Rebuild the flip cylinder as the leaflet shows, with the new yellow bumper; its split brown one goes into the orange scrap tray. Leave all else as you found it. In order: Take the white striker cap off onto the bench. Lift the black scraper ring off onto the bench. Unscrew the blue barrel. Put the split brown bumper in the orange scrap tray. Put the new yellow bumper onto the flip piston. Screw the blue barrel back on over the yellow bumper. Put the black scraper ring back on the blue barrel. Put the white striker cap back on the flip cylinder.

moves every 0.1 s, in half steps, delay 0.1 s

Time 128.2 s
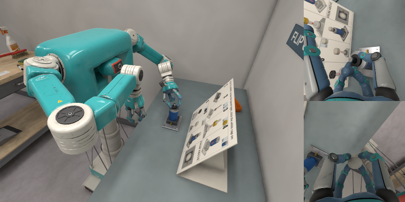C536 R479620384500600500414500551028t500480623i522500623m500521623r481500623e452567316 L527627414520566428404499473027t500522623i598500606m500482625r517500579e521611522

Lt500509499
Lt500504500m500495500
Lt500499500m500497499
Lt500496500
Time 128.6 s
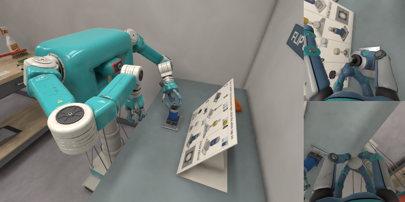C536 R479620384500600500414500551028t500480623i522500623m500521623r481500623e452567316 L527627414520566428404499473039t500528623i598500606m500476624r517500579e521612522

Lt500497500
hold
hold
R522492514501504498500 L495482517
R547486531501510498500i474501485m501475486r524501486 L489468535
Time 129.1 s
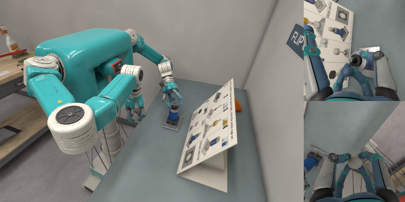C536 R479620384500600500414500552028t500480623i522500623m500521623r481500623e453567317 L527627414520566428404499473036t500525623i598500606m500476624r517500579e521611523

R567480547500514500500i474501485m501475486r524501486 L490460548
R577480553500516500500i474501485m501475486r524501486 L495458552500498500500
R582480553500518500500i474501485m501475486r524501486 L510462561500490500500
R582478553501520498500i474501485m501475486r524501486 L531468574500480500500
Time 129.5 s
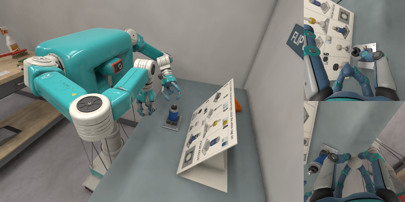C536 R495616394500600500421500561028t500480623i522500623m500521622r481500623e465565330 L526619425521566428404499471036t500525623i598500606m500475624r517500579e521605534

R581478555501518498500i474501485m501475486r524501486 L547476582500474500500
R583478556501518498500i474501485m501475486r524501486 L557480586500470500500
R584480554501518498500i474501485m502475486r524501486 L560482587500468500500e464466572
R580484552501518498500i474501485m502475486r524501486 L561482585500468500500
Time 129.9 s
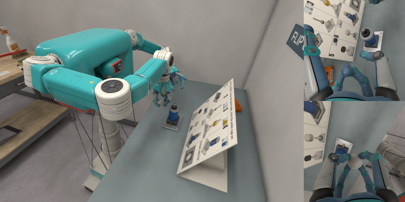C536 R513612406500600500430500571028t500480623i522500623m500521622r481500623e475562347 L538614443535566434412499452036t500525623i598500606m500475624r517500579e514597550

R562504542501516498500i474501485m502475487r524501487 L558482582500470500500
R544524530499510497500i474501485m502475487r524501487 L554482576500472500500
R524534515i474501485m502475487r524501487 L543486558500478500500
R508530506500502500500i474501485m502475486r524501487 L531490540501486498500
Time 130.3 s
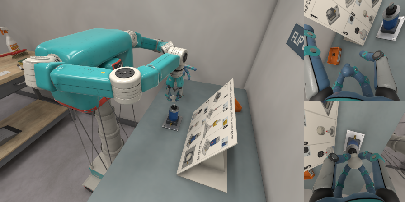C536 R526615414500600500437500578028t500480623i522500623m500521622r481500623e478563360 L550611461548566443425498434037t500525623i598500606m500475624r517500579e508588561

R500524500i474501485m502475486r524501487 L516492522501492498500
R498516499501500498500i474501485m502475486r524501487 L505496509500496500500
R498512499i474501485m502475487r524501487
R498512499i474501485m502475487r524501487
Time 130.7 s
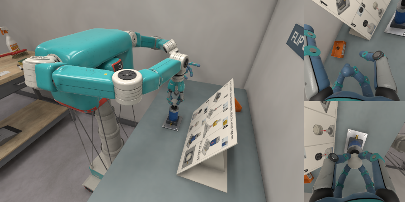C536 R526620415500600500438500578028t500480623i522500623m500521622r481500623e478566360 L554610465551566445428498430037t500525623i598500606m500475624r517500579e506587562

R498512499i474501485m502475486r524501487
R499512502i474501485m502475486r524501487
R497512501i474501486m502475487r524501487
Ri474501486m502476487r524501487 L499498502
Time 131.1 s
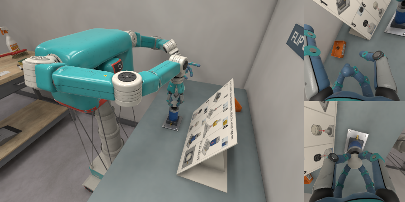C536 R526622415501600500438500578028t500480623i522500623m500521622r481500623e478567360 L554610465551566446428499430037t500525623i598500606m500475624r517500579e506587562

R499510502i474501486m502476487r524501487
Ri474501486m502476487r524501487
Ri474501486m502476487r524501487
Ri474501486m502476487r524501487
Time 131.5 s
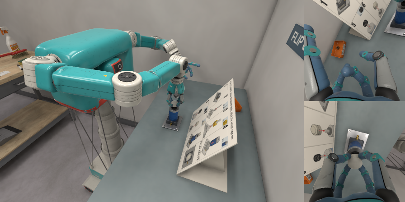C536 R526622415501600500438500578028t500480623i522500623m500521622r481500623e478567360 L554610465551566445428499430037t500525623i598500606m500475624r517500579e506587562

R498508499i474501486m502476487r524501487
R497498501i474501486m502475487r524501487
R497490501i474501485m502475487r524501487
R499490502i474501486m502475487r524502487
Ri474502485m502475486r524502487
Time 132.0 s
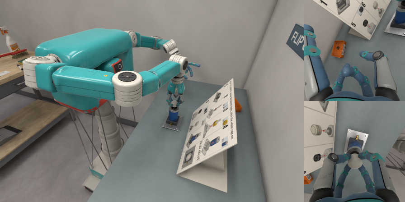C536 R526622415500600500438500578028t500480623i521500623m500521623r481500623e478566360 L554610465551566446428499430037t500525623i598500606m500475624r517500579e506587562

Ri474502485m502475486r524502486
Ri474502485m502475486r524502486
Ri474502485m502475486r524502487
Ri474502485m503475486r524502487
Rt500513494i480501490m502480491r519501491 Lt500511500i474500515m500488499r491500518
R498498499t500504498i493501497m501493497r507501497 Lt500520500i447500517m500480499r455500541
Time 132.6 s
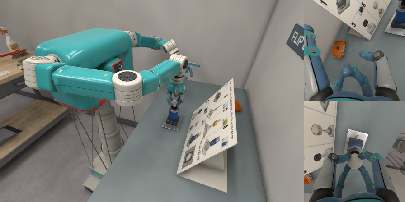C536 R526621415500600500438500578028t500480623i522500623m500521623r481500623e478566360 L554610465551566446428499430037t500526623i598500607m500475624r517500580e506587562

Rt500499500i501500500m500501500r499500500 Lt500526500i460500513m500473500r435500541
Rt500498500i502500500m500502500r498500500 Lt500522500i481500503m500477500
R499492502t500497500i503500500m500503500r497500500 Lt500513500i499500500r458500507
R497474501t500496500i503500500m500503500r496500500
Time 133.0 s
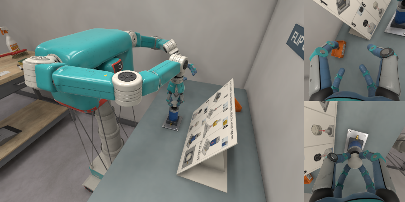C536 R526621414501600500438500578033t500478623i524500623m500524623r478500623e478566359 L554610465551566445428499430092t500554623i555500623m500448624r459500624e506587562

R497452501t500488500i511500500m500511500r487500500 Li501500500
R494434499t500481500i519500500m500519500r480500500
R488428502501500498500t500476500i525500500m500525500r475500500 Lm500499500r498500499
R482436501504500486500t500477500i523500500m500524500r476500500
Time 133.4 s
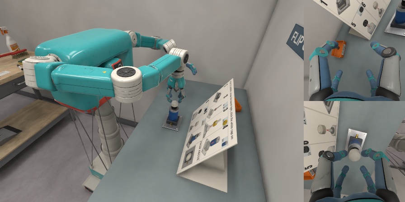C536 R526611414501600500438500578061t500462623i537500623m500537623r464500624e478559358 L554610465551566445428499430099t500557623i557500623m500444623r444500624e506587562

R476450500507498475500m500516500
R468456499509498469500r491500499
R463462499510498467500
R462462501511498465500
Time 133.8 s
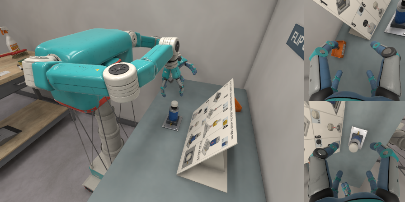C536 R521600414520598506438508578099t500444623i556500623m500556624r444500624e474555347 L554610465551566445428499430100t500557623i557500623m500444623r443500623e506587562

R462462501511498465500
R461462500511498465500
R463464499510496467500
R470470500509496474500
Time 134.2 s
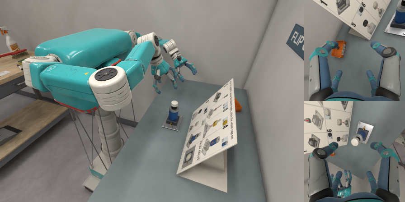C536 R513592415545588514440518578100t500443623i556500623m500557624r443500623e469554336 L554610465551566445428499430100t500557623i557500623m500444623r443500623e506587562

R478478501506498481500
R487488501502500490500
hold
hold
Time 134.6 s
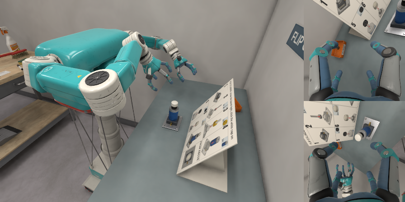C536 R509588415555582518441522578100t500443623i556500623m500557624r443500623e467554334 L554610465551566445428499430100t500557623i557500623m500444623r443500623e506587562

hold
hold
hold
hold
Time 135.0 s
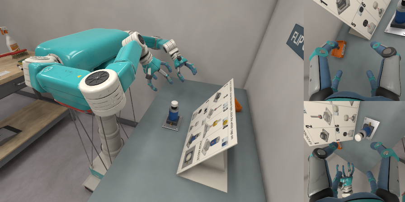C536 R509589415555582518441522578100t500443623i556500623m500557624r443500623e467554334 L554610465551566446428499430100t500557623i557500623m500444623r443500623e506587562

hold
hold
hold
hold
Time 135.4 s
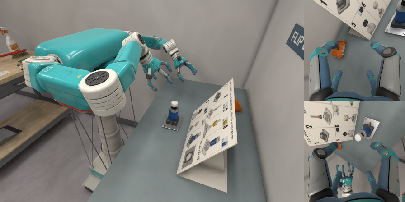C536 R509589415554582518441522578100t500443623i556500623m500557624r443500623e467554334 L554610465551566445428499430100t500557623i557500623m500444623r443500623e506587562

done
